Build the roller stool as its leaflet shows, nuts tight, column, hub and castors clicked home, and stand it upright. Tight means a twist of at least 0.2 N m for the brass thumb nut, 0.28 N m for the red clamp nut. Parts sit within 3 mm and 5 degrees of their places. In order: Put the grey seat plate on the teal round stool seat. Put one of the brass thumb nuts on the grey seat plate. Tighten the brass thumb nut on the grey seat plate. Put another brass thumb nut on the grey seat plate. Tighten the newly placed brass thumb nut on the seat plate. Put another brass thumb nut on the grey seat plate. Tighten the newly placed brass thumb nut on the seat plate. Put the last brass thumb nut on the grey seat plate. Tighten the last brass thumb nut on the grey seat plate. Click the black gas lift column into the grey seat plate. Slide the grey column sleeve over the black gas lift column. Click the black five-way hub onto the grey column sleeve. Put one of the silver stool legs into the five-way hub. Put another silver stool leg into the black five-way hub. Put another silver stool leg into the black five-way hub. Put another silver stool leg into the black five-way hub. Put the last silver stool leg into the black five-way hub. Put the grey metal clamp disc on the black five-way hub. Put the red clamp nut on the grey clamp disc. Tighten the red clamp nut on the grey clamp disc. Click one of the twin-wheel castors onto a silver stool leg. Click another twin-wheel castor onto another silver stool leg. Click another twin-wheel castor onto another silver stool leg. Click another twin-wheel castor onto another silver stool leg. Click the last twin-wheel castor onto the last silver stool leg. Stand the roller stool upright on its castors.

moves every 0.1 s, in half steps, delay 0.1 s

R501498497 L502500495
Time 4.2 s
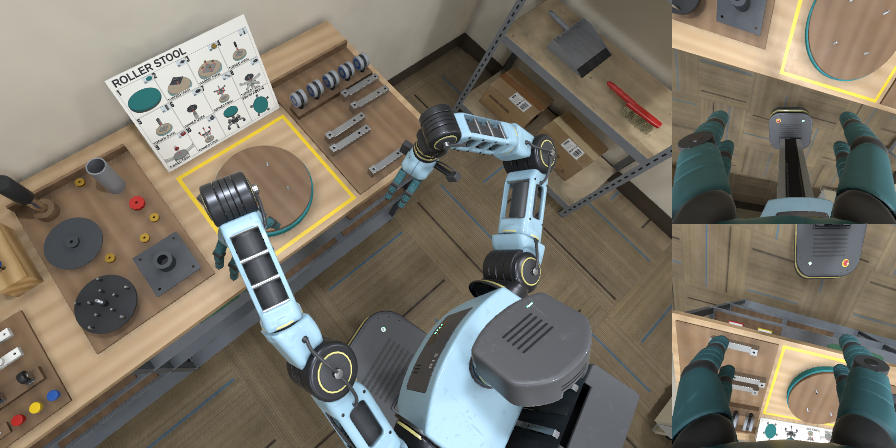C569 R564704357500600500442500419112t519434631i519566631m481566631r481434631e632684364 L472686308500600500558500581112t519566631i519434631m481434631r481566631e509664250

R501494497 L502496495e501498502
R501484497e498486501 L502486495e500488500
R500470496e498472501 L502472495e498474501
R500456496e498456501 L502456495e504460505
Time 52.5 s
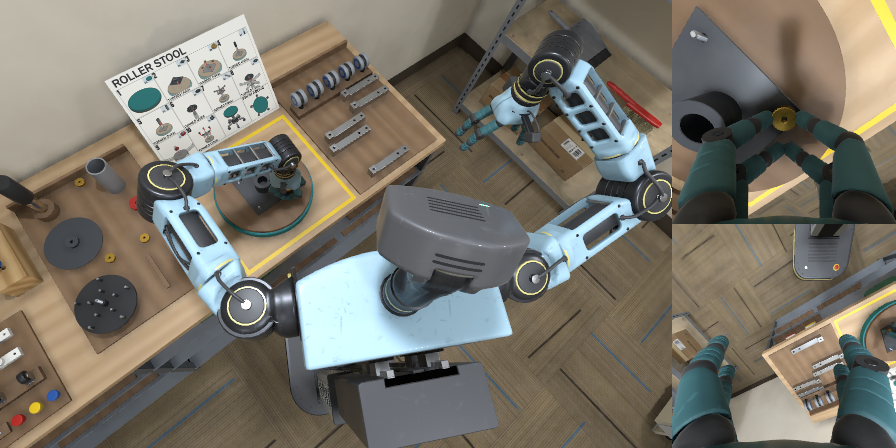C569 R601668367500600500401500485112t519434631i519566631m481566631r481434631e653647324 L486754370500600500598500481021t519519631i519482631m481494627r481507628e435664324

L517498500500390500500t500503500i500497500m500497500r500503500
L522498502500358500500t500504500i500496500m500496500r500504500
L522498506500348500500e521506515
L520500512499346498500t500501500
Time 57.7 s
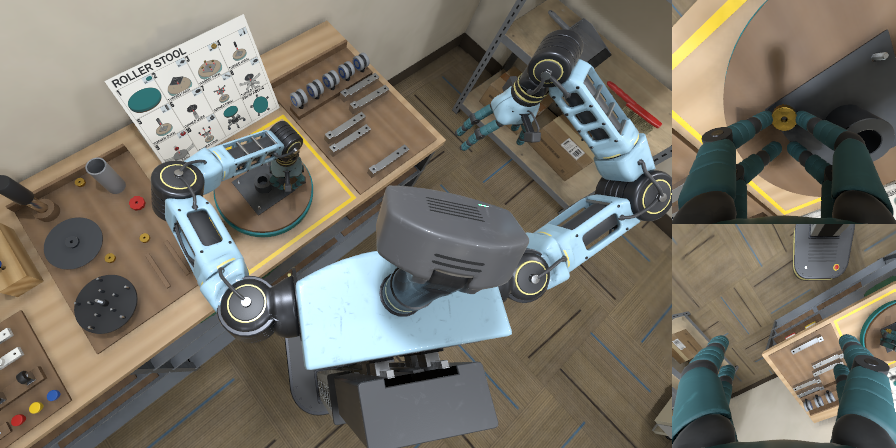C569 R601668367500600500401500485112t519434631i519566631m481566631r481434631e653648324 L487754380499600500400499492020t519518631i519482631m481492628r481509628e440669327

L504498499500528500500t500489497
L511498496500574500500
L517498493500618500500
L522498489500642500500e509496505
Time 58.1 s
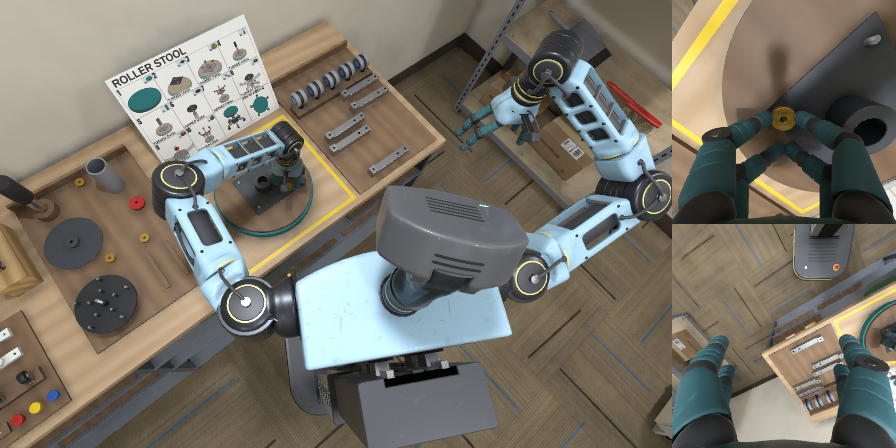C569 R601668367500600500401500485112t519434631i519566631m481566631r481434631e653648324 L488754380500600500401499515020t519518631i519481631m481494627r481507627e440669327

L519498484500652500500e509494507
L516498481500654500500e503488503
L512498476500654500500
L507498474500654500500
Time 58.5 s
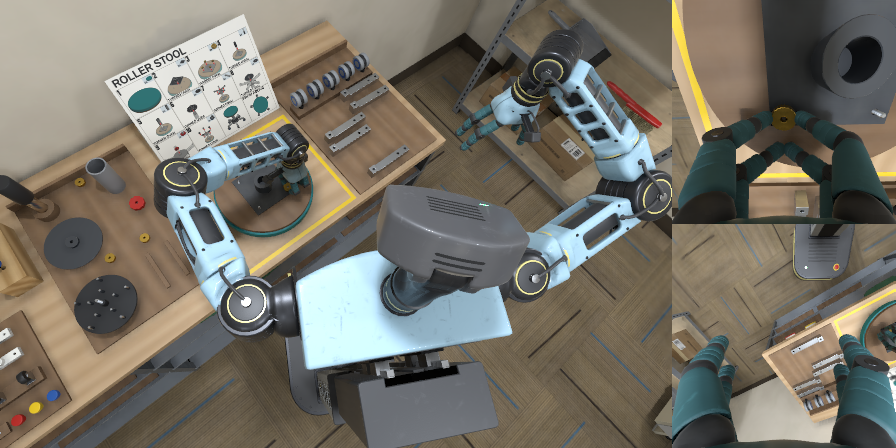C569 R601668367500600500401500485112t519434631i519566631m481566631r481434631e653648324 L491754377500600500458500591020t519518631i519482631m481494627r481507627e441667328

L500498474500654500500
L496498474500654500500
L490498476501654502500
L485498478501654502500
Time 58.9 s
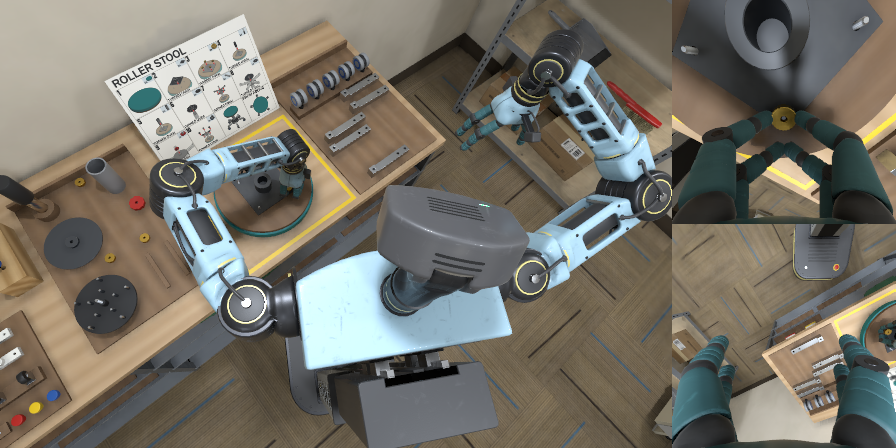C569 R601668367500600500401500485112t519434631i519566631m481566631r481434631e653648324 L491754373500600500545500589020t519518631i519482631m481494627r481507627e439667327

L482498481501654502500e486488491
L477498485500654500500e486486491
L475498491500654500500
L474498495500654500500
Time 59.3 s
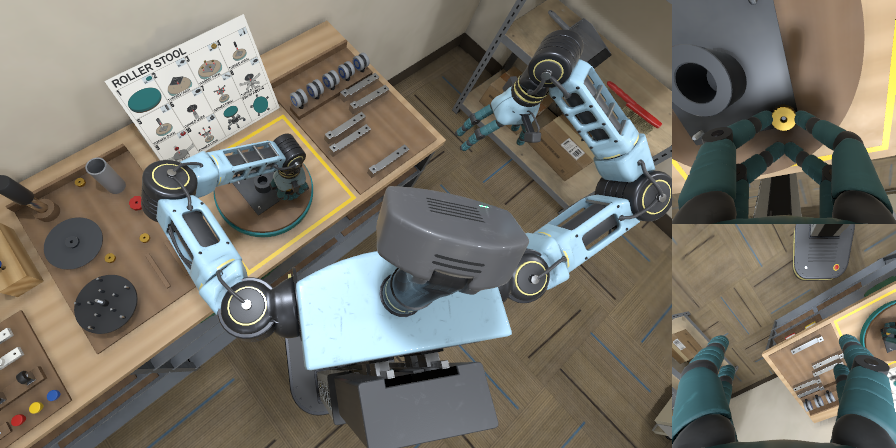C569 R601668367500600500401500485112t519434631i519566631m481566631r481434631e653648324 L488754370500600500598500521020t519518631i519482631m481494627r481507627e436665325

L482498498t500495498i500508497m500502499r500498499
L497498499500506500500t500501500i500500499m500499500r500499500
L512498497500420500500t500502500i500498500m500498500r500502500
L520498501500370500500t500503500i500496500m500496500r500504500e515504511
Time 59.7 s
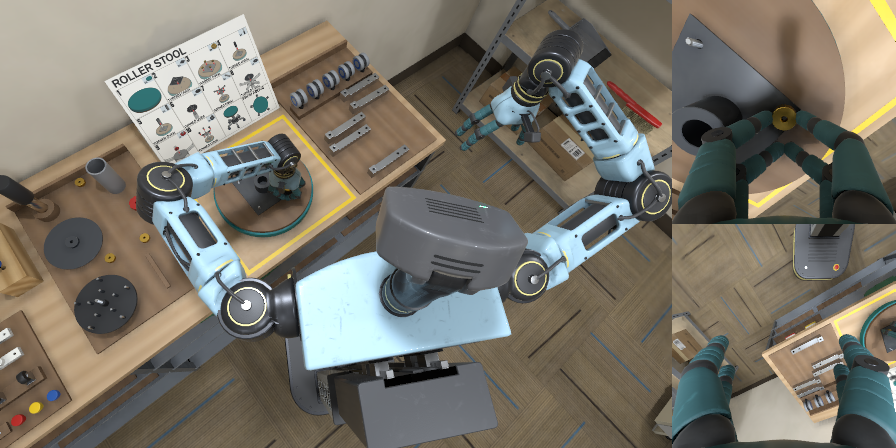C569 R601668367500600500401500485112t519434631i519566631m481566631r481434631e653648324 L487754370500600500600500498023t519520631i519480631m481493628r481508628e436665324

L521498505500352500500t500504500i500495500m500496500r500505500e521504515
L521500509500348500500
L518502512500346500500t500501500i500499500m500493502r500507502
L513500516500346500500i500501500m500491503r500508503
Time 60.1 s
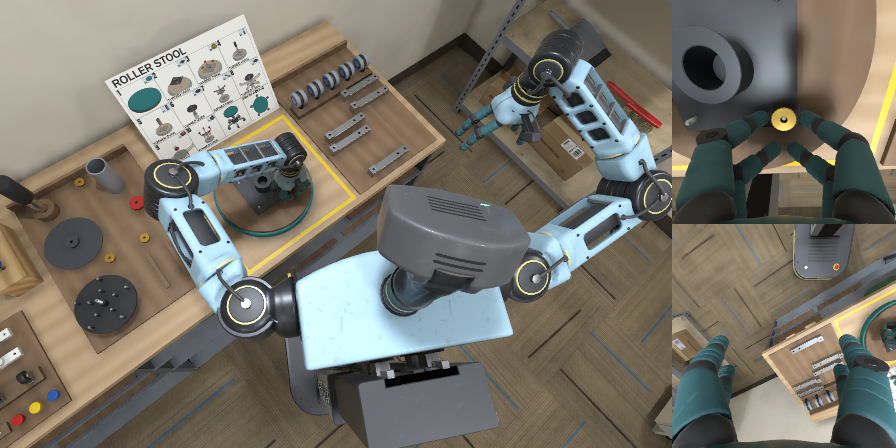C569 R601668367500600500401500485112t519434631i519566631m481566631r481434631e653647324 L490754372500600500567500575031t519523631i519476631m481488628r481513628e438666327

L509498518502346499500m500491503r500508503
L504500520502346499500m500493502r500506502e514508509
L497500520502346499500r500504501e512504508
L494498522499346498500
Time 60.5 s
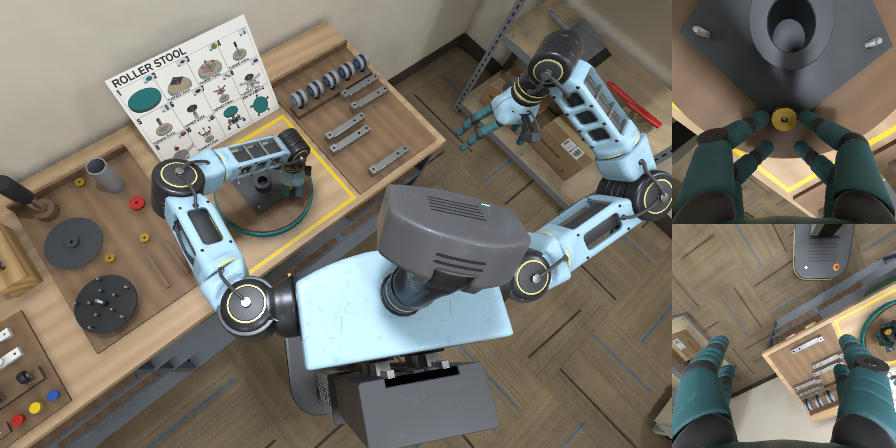C569 R601668367500600500401500485112t519434631i519566631m481566631r481434631e653647324 L492754375500600500494500600029t519523631i519477631m481480631r481520631e440667328

L488498520499346498500m500498500
L484498515500346500500
L478500511500346500500t500494500i500505500m500504500r500495500
L477498507502346499500
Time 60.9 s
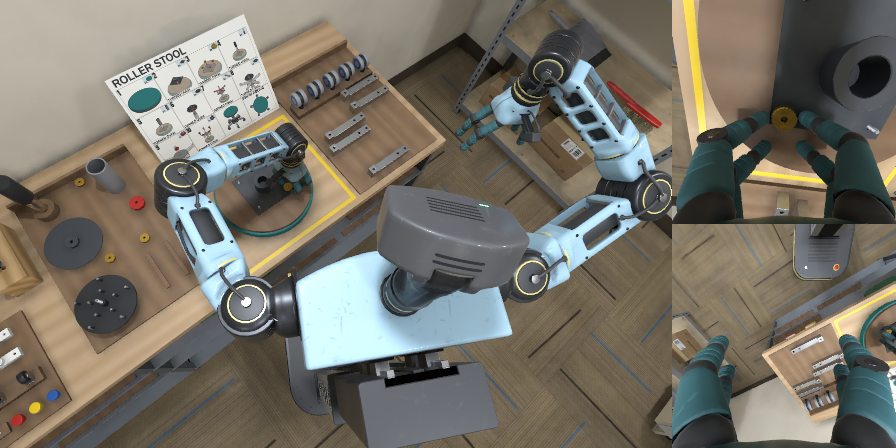C569 R601668367500600500401500485112t519434631i519566631m481566631r481434631e653648324 L490754379500600500418500558029t519523631i519477631m481478631r481522631e441668328

L484498504502400499500t500494500i500505500
L499500498500496500500t500499500i500501500m500504500r500496500e503498501
L512500493500582500500t500496499i500504499e509494507
L519500488500630500500t500493497i500510496m500507497r500493497
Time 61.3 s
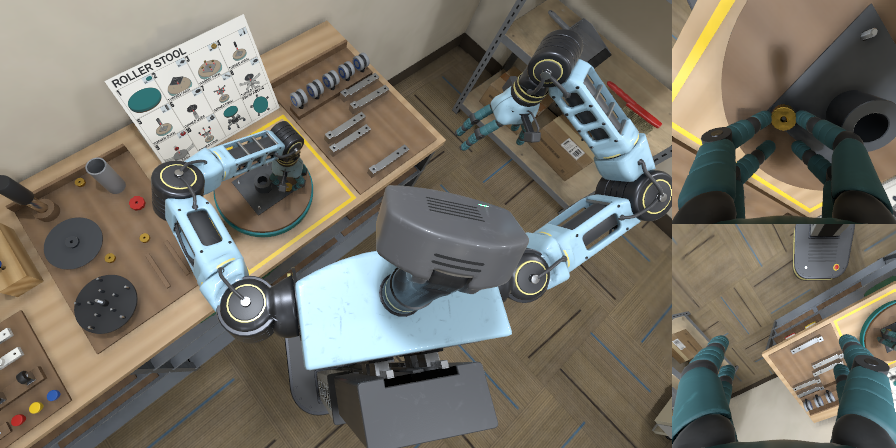C569 R601668367500600500401500485112t519434631i519566631m481566631r481434631e653647324 L488754379500600500404500528022t519519632i519480632m481484631r481516631e440668328

L519498484500648500500t500489496i500516494m500511495r500488495
L516498481500652500500i500516494m500511495r500489495
L513498478501654502500
L508498476501654502500m500503499r500497499
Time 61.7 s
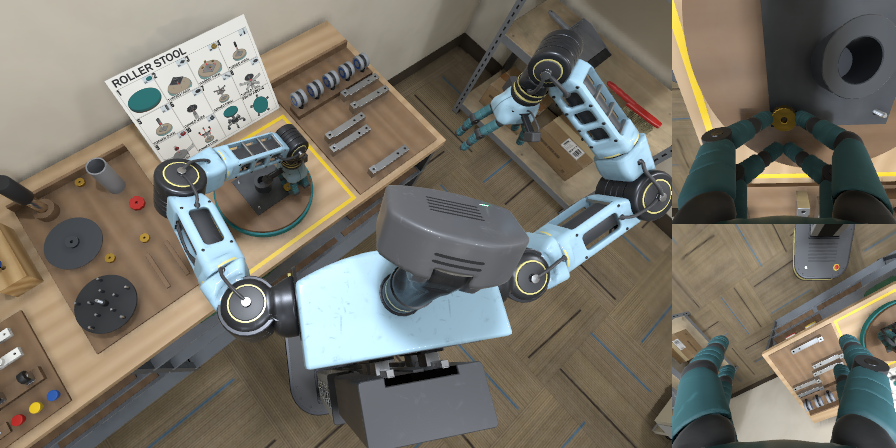C569 R601668368500600500401500485112t519434631i519566631m481566631r481434631e653648324 L491754377500600500459500591020t519518631i519482631m481493627r481506627e441668328

L502498473500654500500e495490498
L496498474500654500500
L490498476500654500500
L485498478500654500500
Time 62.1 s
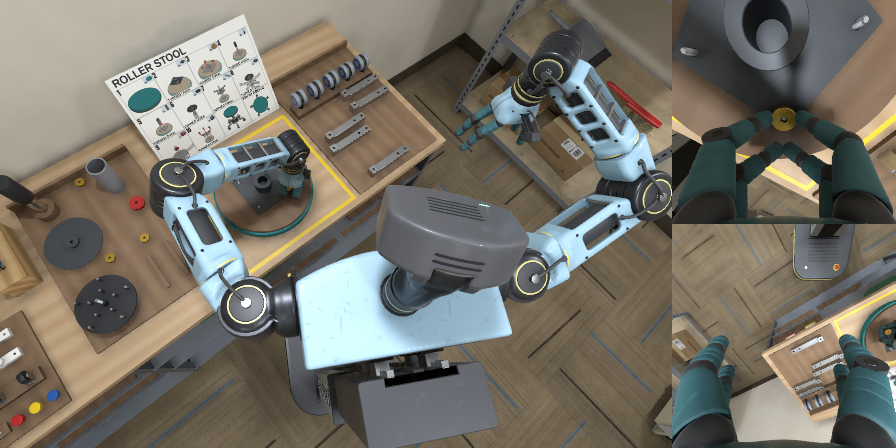C569 R601668367500600500401500485112t519434631i519566631m481566631r481434631e653648324 L491755373500600500546500589020t519518631i519482631m481493627r481506627e439666327

L482498481501652502500
L479498485501652502500
L477498490501654502500e488490492
L476498494500654500500e491486495
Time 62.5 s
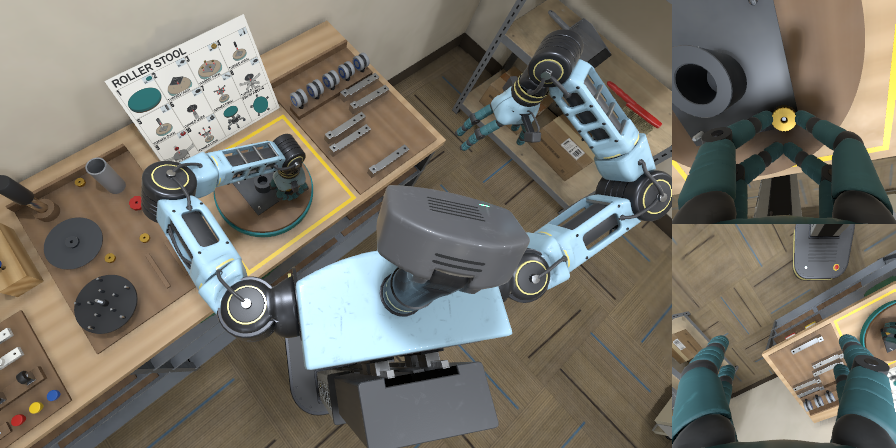C569 R601668367500600500401500485112t519434631i519566631m481566631r481434631e653647324 L488755371500600501598500520020t519518631i519482631m481493627r481506627e436665325

L484498498500604500500t500495498i500508497m500501499r500499499e494490496
L497498497500514500500t499500500i500501500m500501500r500499500
L509498496500432500500t500502500i500498500m500498500r500502500
L516498498500386500500t500504500i500496500m500496500r500504500
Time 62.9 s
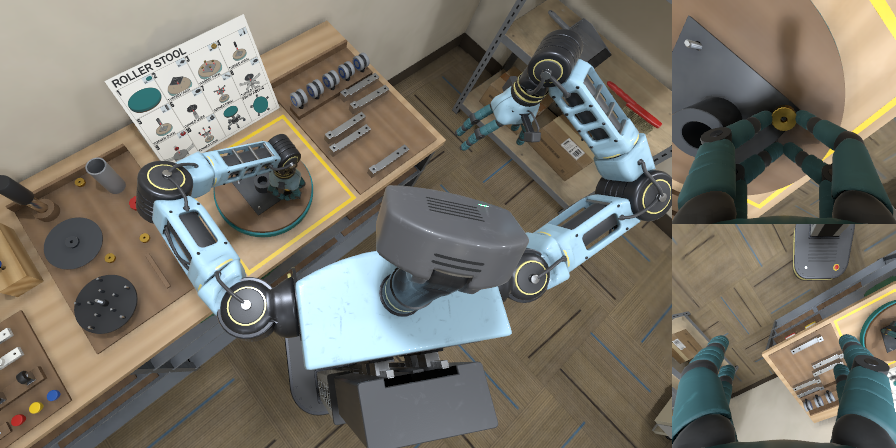C569 R601668367500600500401500485112t519434631i519566631m481566631r481434631e653648324 L487754370500600500600500494023t519519631i519480631m481492627r481507627e436664325

L520498503500368500500t500504500i500496500m500495500r500505500
L520498507500364500500i500498500
L517500510499362498500t500501500m500495502r500507502e518508512
L513500512500362500500m500493503r500508503e518504512
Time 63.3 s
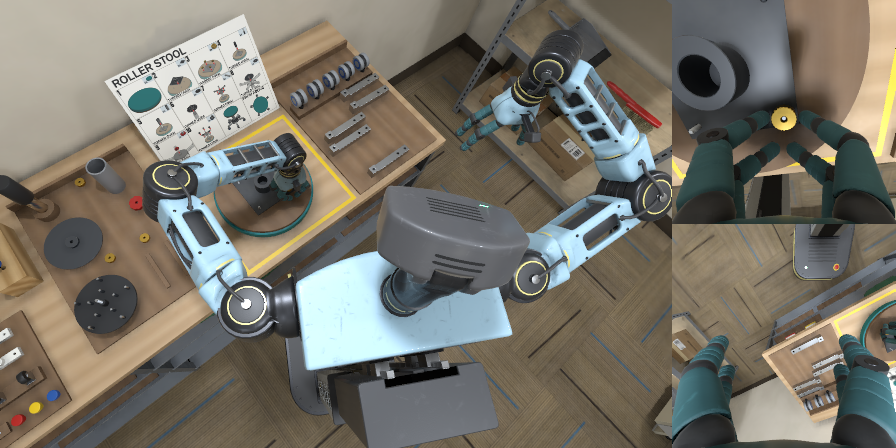C569 R601668367500600500401500485112t519434631i519566631m481566631r481434631e653647324 L490754372500600500575500566030t519523631i519477631m481487628r481512628e438666326

L510498515500362500500t499499500m500492503r500508503e514502509
L507498517502362499500r500507502
L504498520502362499500m500496501
L499500520502364499500m500497501
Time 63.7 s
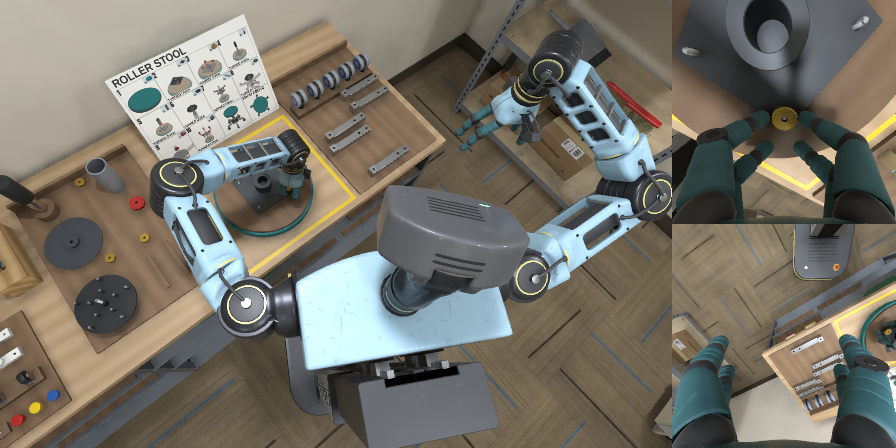C569 R601668367500600500401500485112t519434631i519566631m481566631r481434631e653647324 L492754375500600500505500600029t518522631i519477631m481480630r481520631e440667328

L495500519500364500500
L491500516499364498500
L486498514499362498500r500501500e503504501
L483498511502362499500
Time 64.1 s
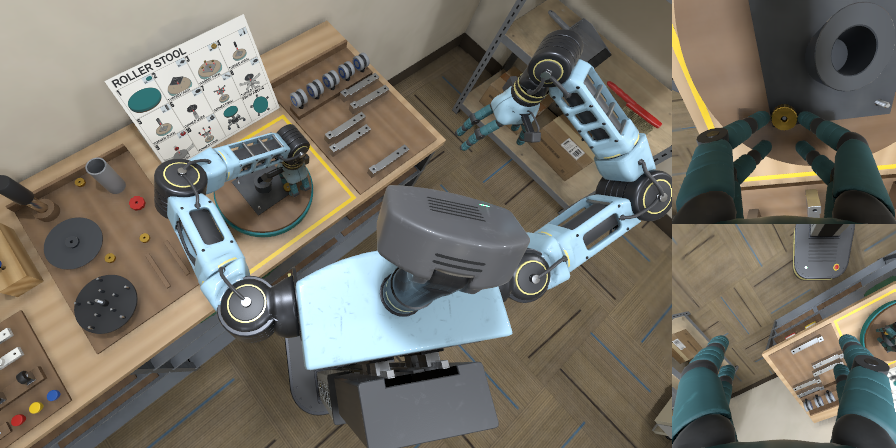C569 R601668367500600500401500485112t519434631i519566631m481566631r481434631e653647324 L490754378500600500432500573029t518522631i519477631m481478631r481521631e441668328

L480498508500362500500t500494500i500505500m500505500r500496501
L478500504500362500500
L482500503500386500500t500497500i500505500m500505500r500496500
L489500500500430500500t500498499i500501500r500497500
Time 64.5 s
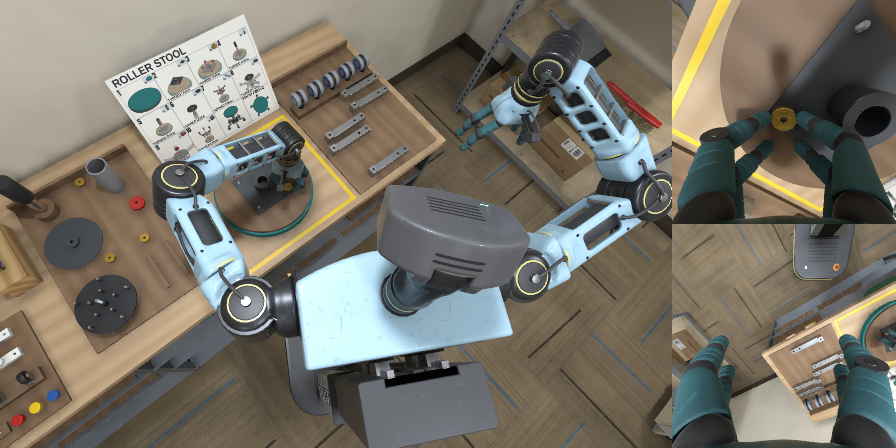C569 R601668367500600500401500485112t519434631i519566631m481566631r481434631e653647324 L488754379500600500401500513023t518519632i519480631m481482631r481519631e440669327

Lt500495498i500506498m500505498r500494498
Lt500491497i500512496m500510496r500489496
L499498498502498499500t500489496i500515494m500513495r500487495
Lm500510496
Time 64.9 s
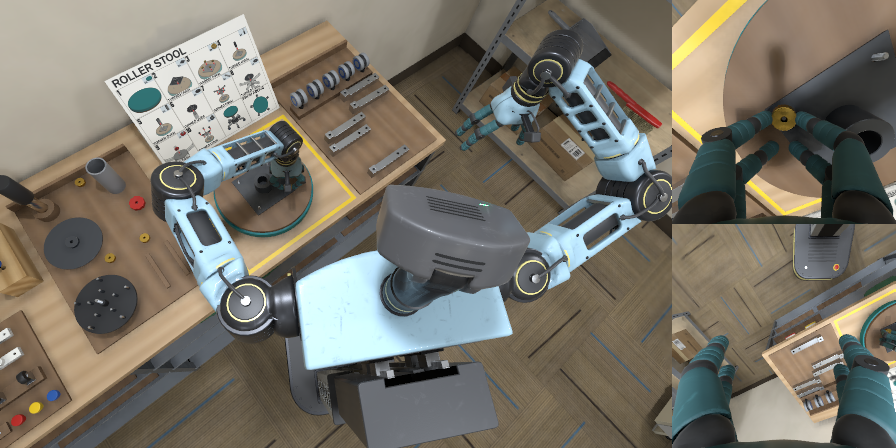C569 R601668367500600500401500485112t519434631i519566631m481566631r481434631e653647324 L487755380500600500400500491020t518518631i519482631m481491628r481509628e440669327

Lt501489496i500515494
Lt501486495i500518493m500507497r500493497
Lt500480491i500528486m500516491r500484491
L501498497500502500500t500477490i500532483m500519489r500480488
L503498497500516500500t500477489i500533482m500519488
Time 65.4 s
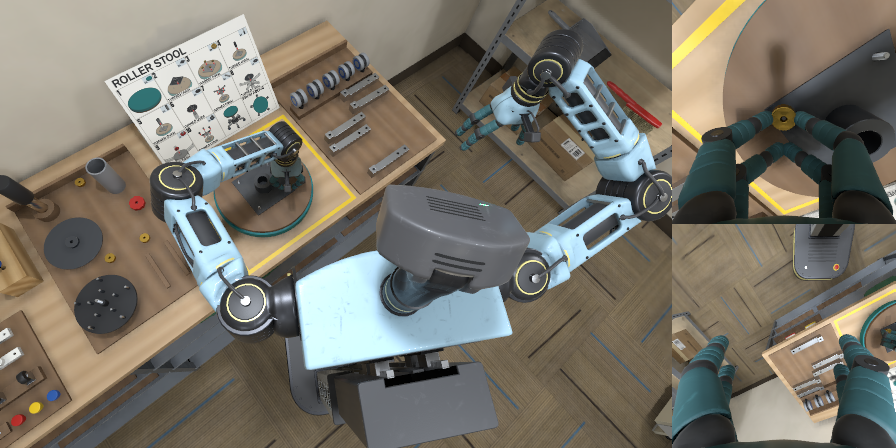C569 R601668367500600500401500485112t519434631i519566631m481566631r481434631e653647324 L487755380500600501400500492019t518517631i519482631m481495627r481505627e439669327

L506498498500530500500
L507498497500542500500r500481488e510494509
L507496497500546500500
L509496494500550500500
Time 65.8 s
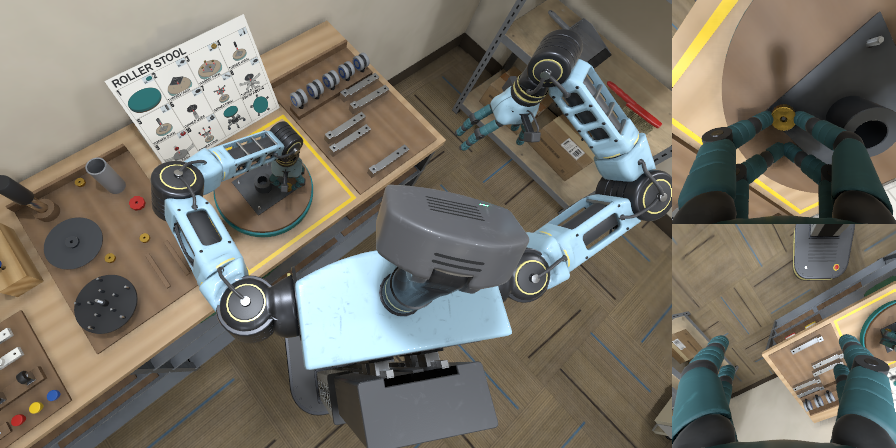C569 R601668367500600500401500485112t519434631i519566631m481566631r481434631e653648324 L488755380500600501401500512018t519517630i519482631m481495627r481505627e440668327

L509496494500550500500
L509498494500550500500
L508498493500550500500
L508498493500550500500
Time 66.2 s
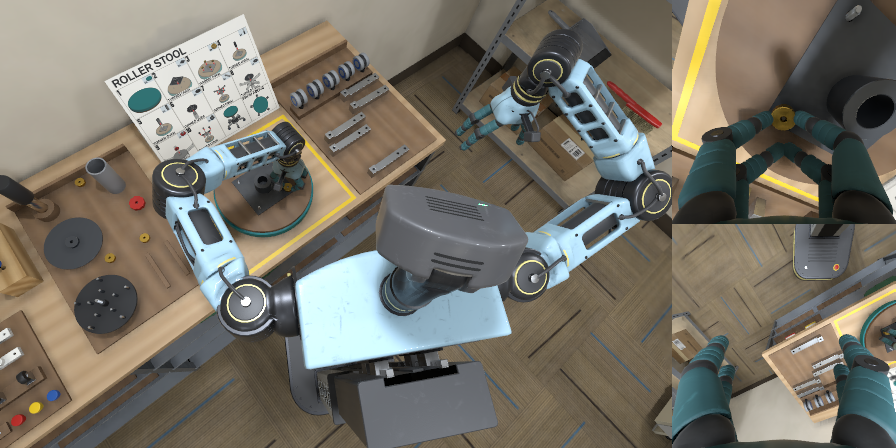C569 R601668367500600500401500485112t519434631i519566631m481566631r481434631e653648324 L489755379500600501408500540018t519517630i519482631m481495627r481505627e440668328

L506498493500548500500
L506496493500540500500
L504498494501530502500
L502498495501522502500
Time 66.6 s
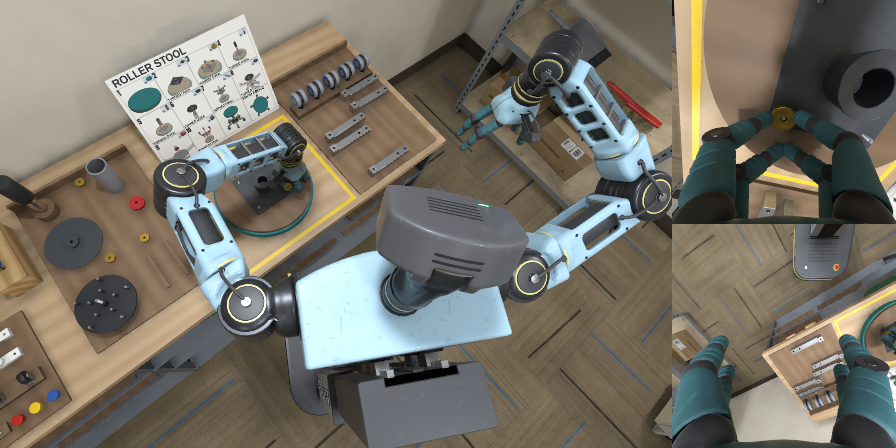C569 R601668367500600500401500485112t519434631i519566631m481566631r481434631e653648324 L490755379500600501420500560018t520517630i519482631m481495627r481505627e441668328

L502498495500520500500
L499498498500498500500
hold
Lt498478490i501533482
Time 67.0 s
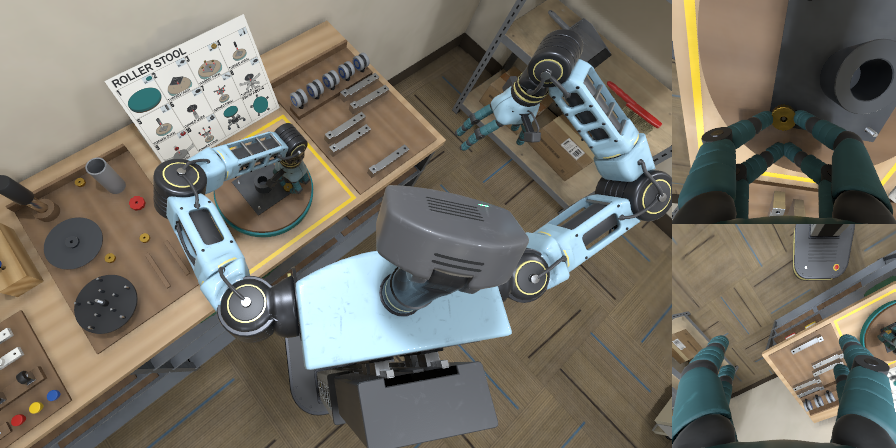C569 R601668367500600500401500485112t519434631i519566631m481566631r481434631e653648324 L490755379500600501421500562018t520517630i519482631m481495627r481505627e441668328

Li501533482
Li502533482
Lt499482493i501528487m500515491r500484491
Lt500493498i501511496m500506497r500494497
Lt500501500i500499500m500499500r500501500
Lt500503500i500497500m500497500r500503500
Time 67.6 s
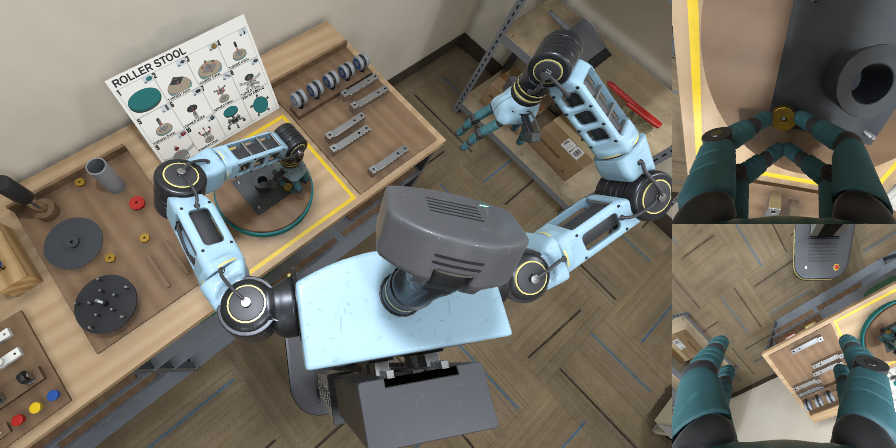C569 R601668367500600500401500485112t519434631i519566631m481566631r481434631e653648324 L490755379500600501421500561019t519517631i519482631m481495627r481506627e441668328

Lt500504500i500495500m500496500r500505500
Lt499507500i500493500m500488502r500512502
Li500495500m500486503r500514503
Lt499503500i500498500m500487503r500512503
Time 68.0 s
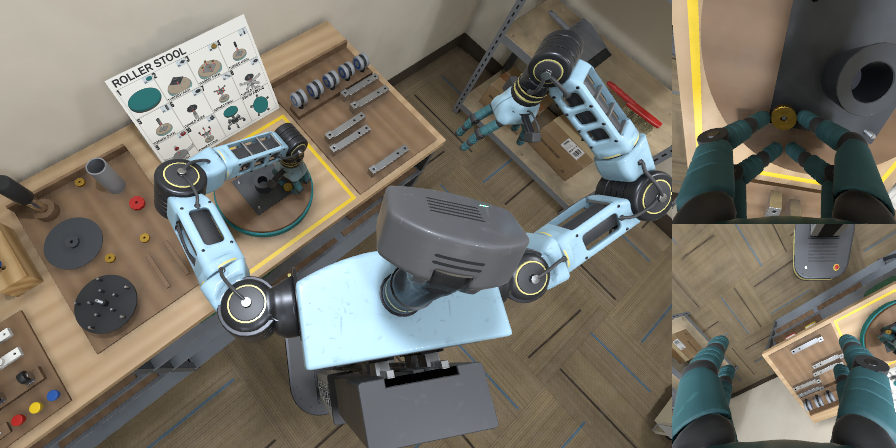C569 R601668367500600500401500485112t519434631i519566631m481566631r481434631e653648324 L490754379500600501421500561029t519522631i519477631m481489627r481511628e441668328

Lm500492502r500508502
Lt500499500i500501500m500495501
Lm500497501
Lr500502500
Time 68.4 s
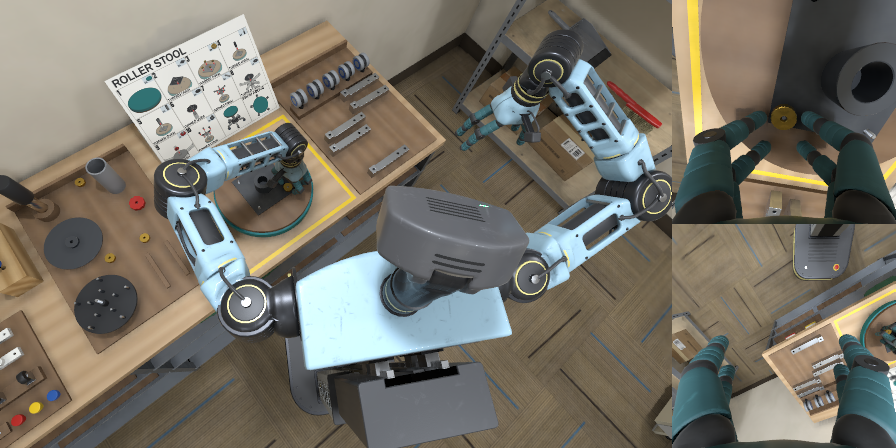C569 R601668367500600500401500485112t519434631i519566631m481566631r481434631e653648324 L490754379500600501421500561033t519525631i519475631m481476631r481524631e441668328

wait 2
L494476496t500502500i500499500m500498500r500502500
L486450493
L461422483t500501500
L433408471i500499500
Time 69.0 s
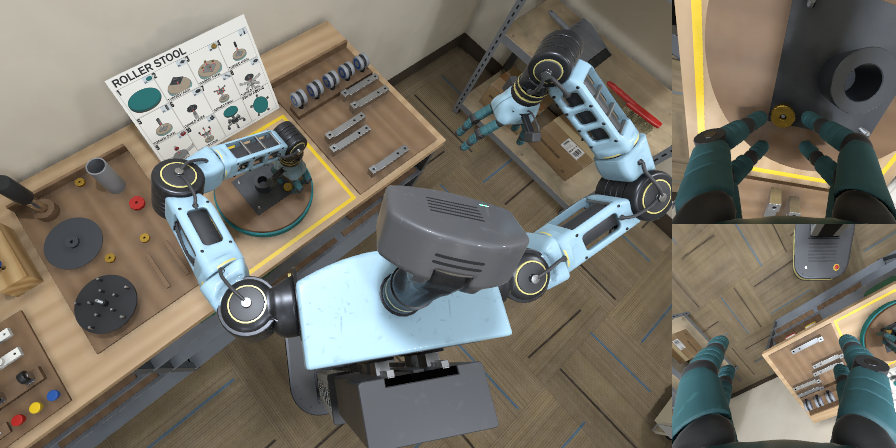C569 R601668368500600500401500485112t519434631i519566631m481566631r481434631e653648324 L489750378500600501421499561036t519526631i519475631m481474631r481526631e437665326

L400420460
L378446452
L360480446
L350506441498498501500e427500396
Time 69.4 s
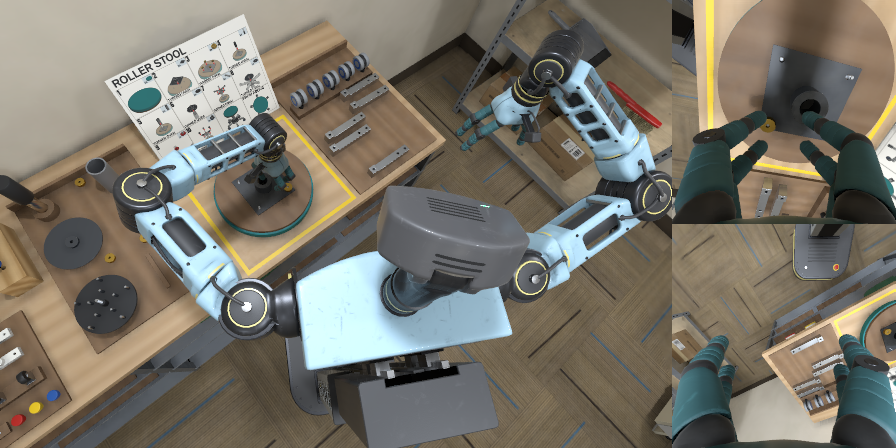C569 R601668367500600500401500485112t519434631i519566631m481566631r481434631e653648324 L473738372500600502421499561036t519526631i519474631m481474631r481526631e424660312

L345522439e438506393
L342528438e445508395
L341530436e457510397
L341530436
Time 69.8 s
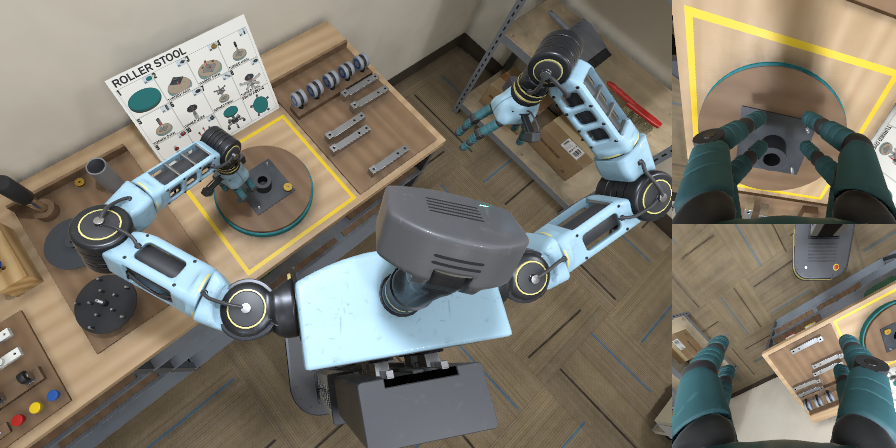C569 R600668367500600500401500485112t519434631i519566631m481566631r481434631e653648324 L447741362501600501421500561036t519526631i519474631m481474631r481526631e414661294

L342530438
L340530438498498501500
L340532438
L342532438
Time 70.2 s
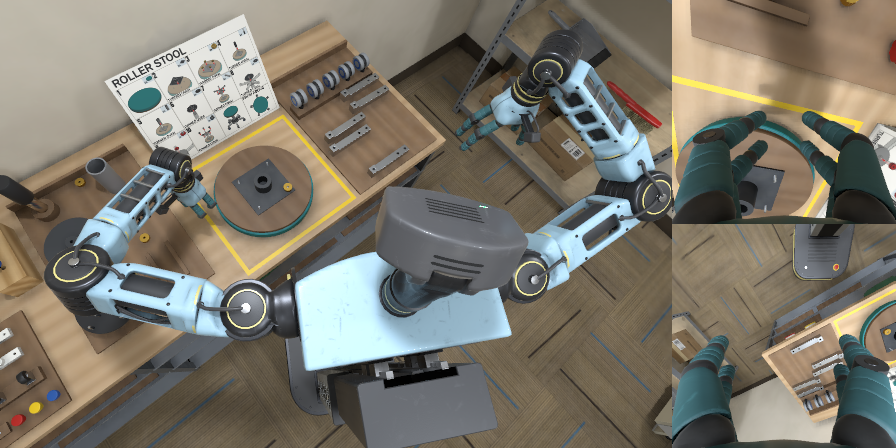C569 R600668367500600500401500485112t519434631i519566631m481566631r481434631e653648324 L423745353501600501420500561036t519526631i519474631m481474631r481526631e411663282

L347532438
L357532443
L395534458
L437534476
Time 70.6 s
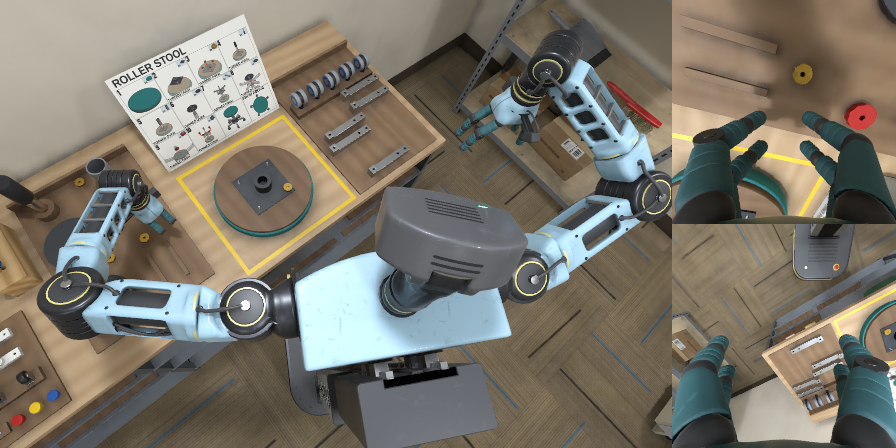C569 R600668367500600500401500485112t519434631i519566631m481566631r481434631e653648324 L395752342502600500420501560036t519526631i519474631m481474631r481526631e410664274

L474524489
hold
L499502498
hold
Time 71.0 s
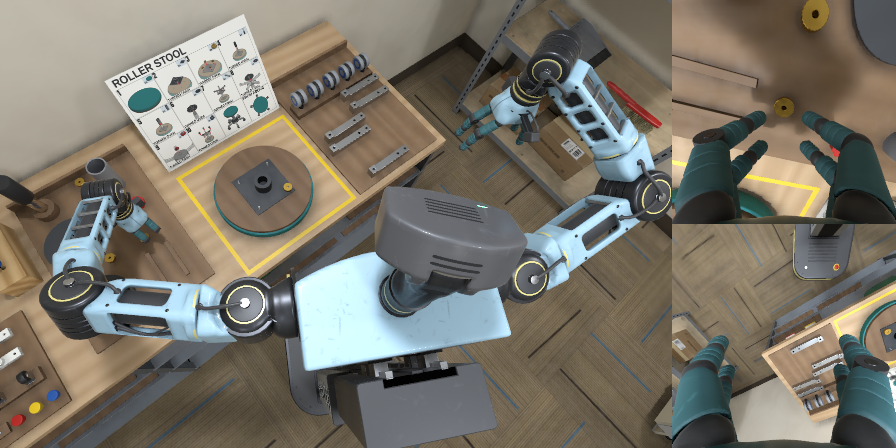C569 R600668367500600500401500485112t519434631i519566631m481566631r481434631e653648324 L390756340501600500420501560036t519526631i519474631m481474631r481526631e410665275

hold
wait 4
L504498499
L504498500
hold
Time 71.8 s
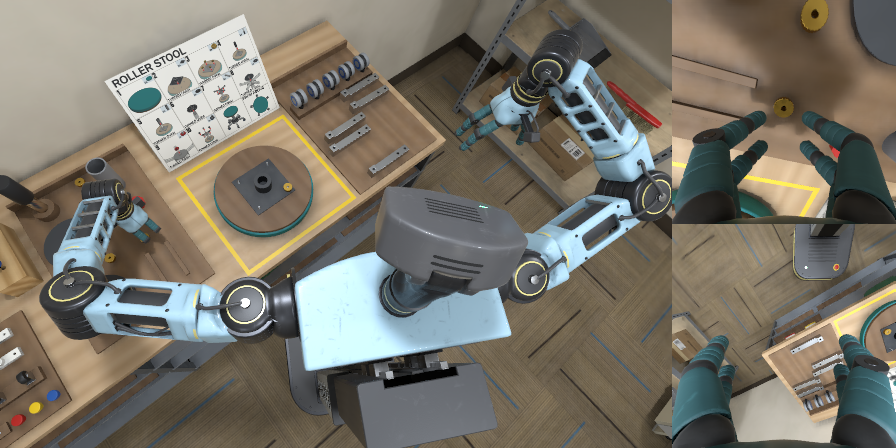C569 R600668367500600500401500485112t519434631i519566631m481566631r481434631e653648324 L390756340500600500420500560036t519526631i519474631m481474631r481526631e410665275

hold
hold
hold
L501520497
L503542497
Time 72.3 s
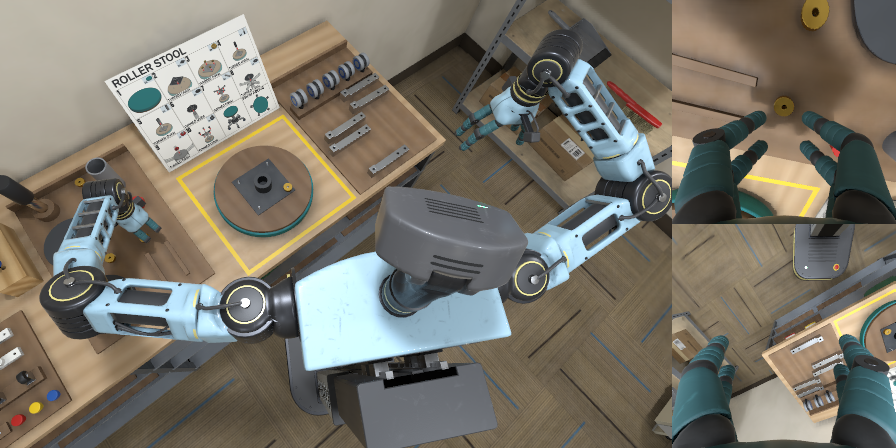C569 R600668367500600500401500485112t519434631i519566631m481566631r481434631e653648324 L390756340500600500420500560036t519526631i519474631m481474631r481526631e410665275

L503550497
L502542499501498502500
L502524499
L501510497
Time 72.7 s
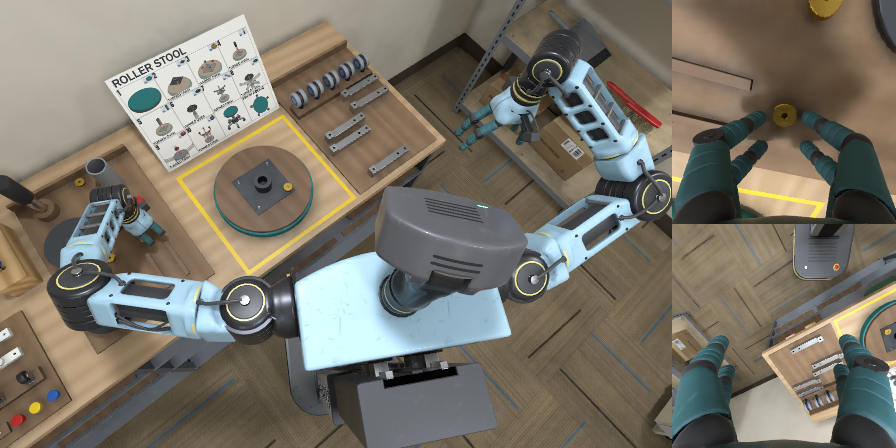C569 R600668367500600500401500485112t519434631i519566631m481566631r481434631e653648324 L390764340500600500420500560036t519526631i519474631m481474631r481526631e411667279

hold
Lt500494500i500506500m500506500r500495500
Lt500488500i500512500m500512500r500489500
Lr500489500
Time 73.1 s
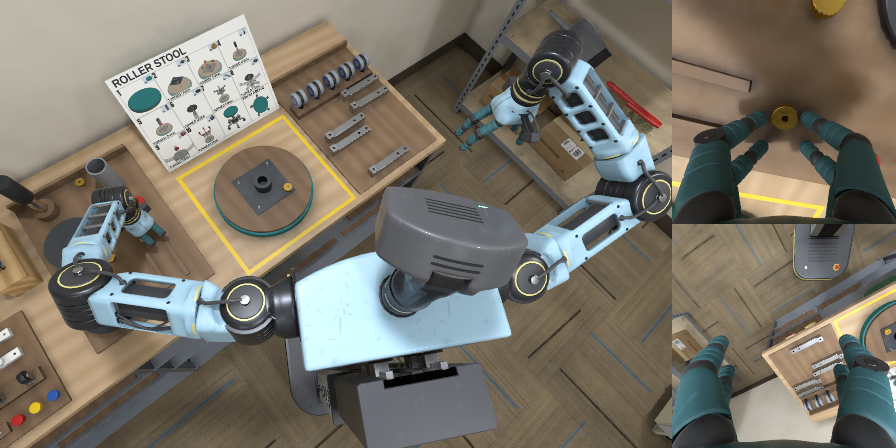C569 R600668367500600500401500485112t519434631i519566631m481566631r481434631e653648324 L390764340500600500420500559026t519521631i519478631m481478631r481522631e411667279

Lt500497499i500506499m500505499r500495499
Lt500495497i500510496m500507497r500493497
Lt500492496i500515493m500510495r500490495
Li500514494
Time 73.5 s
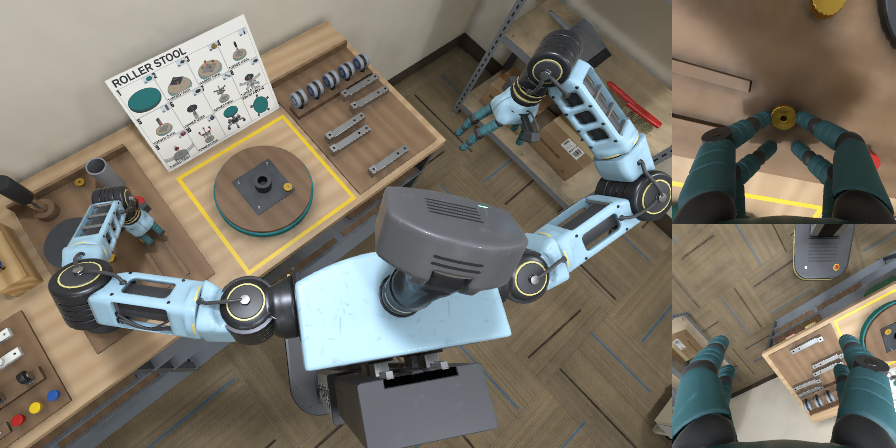C569 R600668367500600500401500485112t519434631i519566631m481566631r481434631e653648324 L390764340500600500420500559022t519519631i519481631m481486629r481514629e411667279

Lt500489497i500515494m500508497r500492497
Li500515495m500504499r500496499
Lt500490497
hold
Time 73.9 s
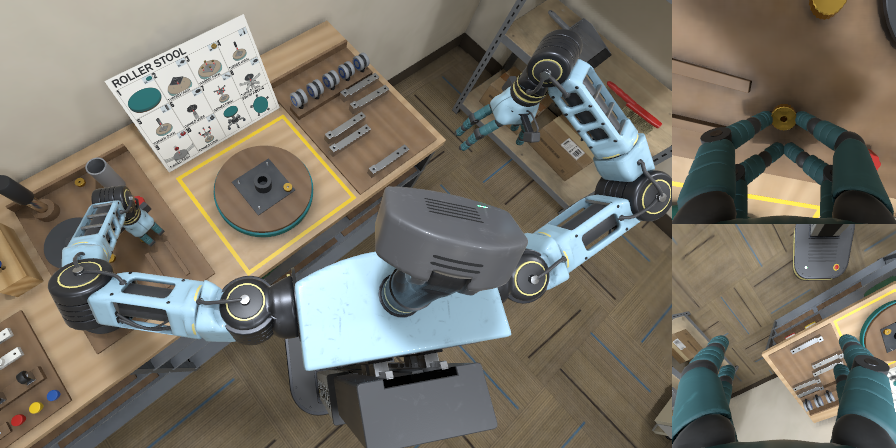C569 R600668367500600500401500485112t519434631i519566631m481566631r481434631e653648324 L390764340500600500420500559021t519518631i519481631m481493627r481507627e411667279

hold
L508480503
L520462512500496500500
L553452535500486500500e498486512
L587454562500474500500e504486531
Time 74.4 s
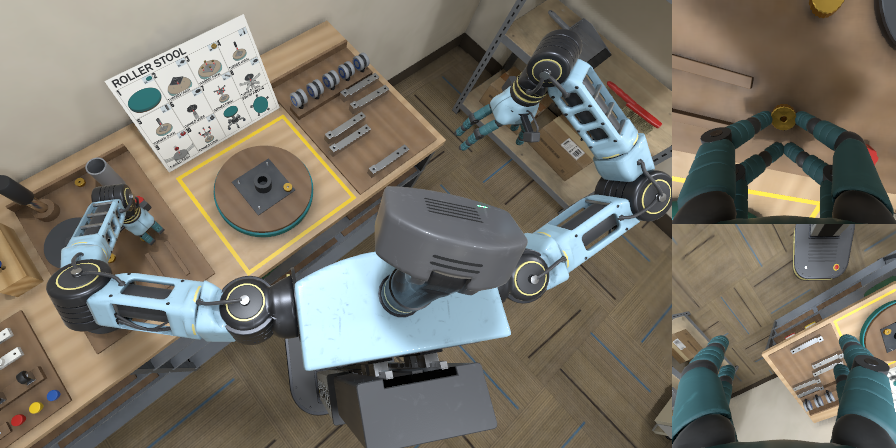C569 R600668367500600500401500485112t519434631i519566631m481566631r481434631e653648324 L391762341500600500419500559021t519518631i519481631m481493627r481507627e411666278

L615458584500468500500e508490559
L628462591500464500500e513492572
L634462595499462498500e520490584
L637462596500462500500e529490594
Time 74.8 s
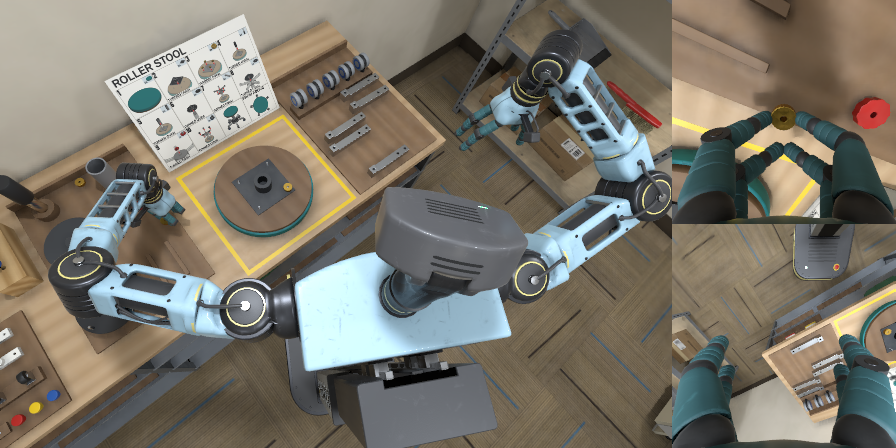C569 R600668367500600500401500485112t519434631i519566631m481566631r481434631e653648324 L407755353499600500411499545021t519518631i519481631m481493627r481507627e412664285

L636462595500460500500e538490601
L637464596500460500500e548488606
L637464596501460497500
L637464596501462497500
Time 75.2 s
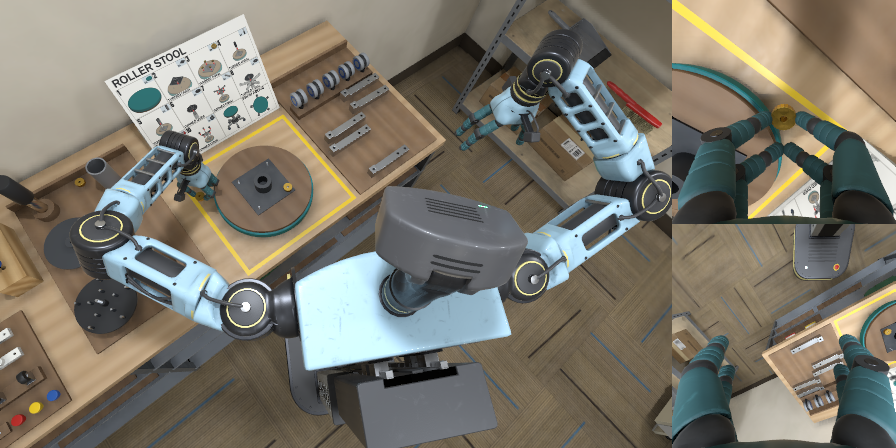C569 R600668367500600500401500485112t519434631i519566631m481566631r481434631e653648324 L433748372499600499402499520021t519518631i519481631m481493627r481507627e419662306

L636468595502462499500
L636476595502462499500
L634494593502462499500
L624514586502466499500
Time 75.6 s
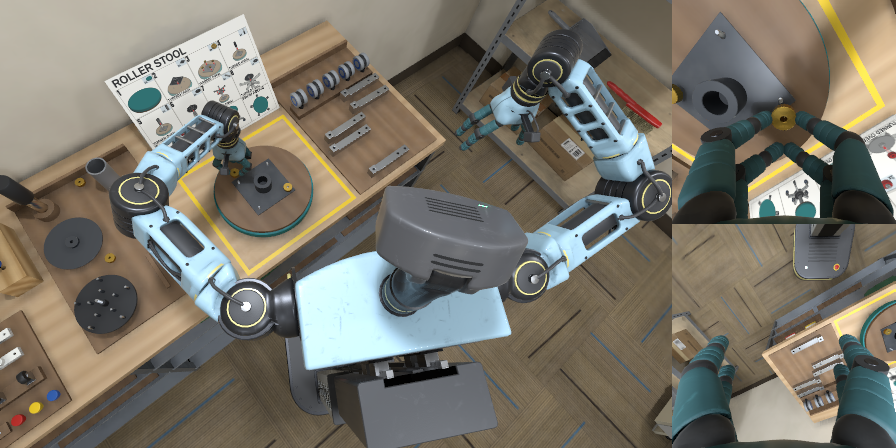C569 R600668367500600500401500485112t519434631i519566631m481566631r481434631e653648324 L455744389499600499400499498021t519518631i519481631m481493627r481507627e434663323

L591528561502474499500
L554534534
L522526513
L505514502502498499500
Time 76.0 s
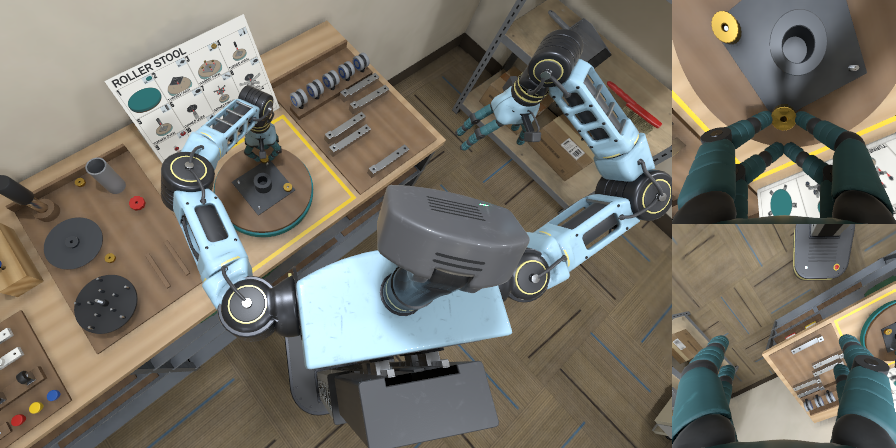C569 R601668368500600500401500485112t519434631i519566631m481566631r481434631e653648324 L470748399500600499401499484021t519518631i519481631m481493627r481507627e446667331

hold
hold
hold
hold
